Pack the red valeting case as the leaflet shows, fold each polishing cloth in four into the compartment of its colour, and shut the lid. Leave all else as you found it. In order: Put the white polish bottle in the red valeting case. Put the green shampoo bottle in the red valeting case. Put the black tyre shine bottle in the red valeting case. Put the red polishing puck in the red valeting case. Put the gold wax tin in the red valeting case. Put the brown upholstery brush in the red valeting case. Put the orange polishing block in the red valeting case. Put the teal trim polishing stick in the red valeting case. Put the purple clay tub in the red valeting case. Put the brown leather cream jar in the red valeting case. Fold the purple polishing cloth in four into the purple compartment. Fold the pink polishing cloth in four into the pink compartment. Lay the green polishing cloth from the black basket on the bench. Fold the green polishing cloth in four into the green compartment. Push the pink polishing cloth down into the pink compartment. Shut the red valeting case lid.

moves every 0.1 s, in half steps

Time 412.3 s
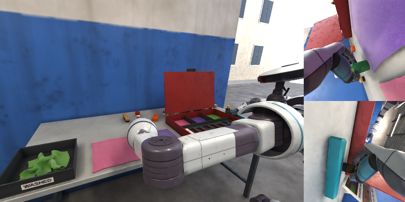C516 R693620584431542559435500424031t521530653i530581655m506582654e817571491 L479619498446541573420500441039t521476653i530416655m506417655e509567336

Rt501516497 Lt501484497i500509497m500502498
Lt501484498i500510498m500503499
Ri499489497m500496499 Li500510498m500504499
Rt502515497 Lt501485497
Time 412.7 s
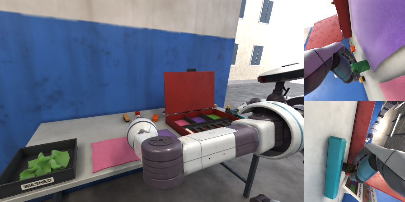C516 R693620584431542559435500424030t521531653i530581655m506582654e817571491 L479619498446541573420500441037t521473653i530416655m506416654e509567336

hold
hold
L500486500
L501468498
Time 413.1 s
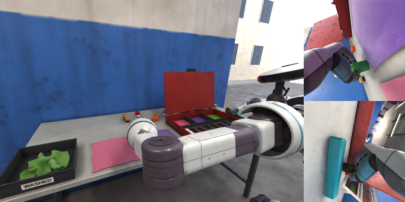C516 R693620584431542559435500424030t521531653i530581655m506582654e817571491 L479619498446541573420500441036t521473653i530416655m506416654e509567336

L503446495498500499500
R500500500 L508430493495502497500
L519422495488502493500
L534422497480502491500
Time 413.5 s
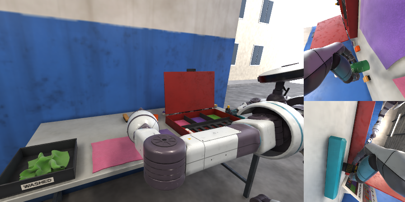C516 R693620584431542559435500424030t521531653i530581655m506582654e817571491 L481605496448545572419499441036t521473653i530416655m506416654e510565334

L549432496475500488500
L559442494473500487500
L562460492471500486500
L562478492470502485500
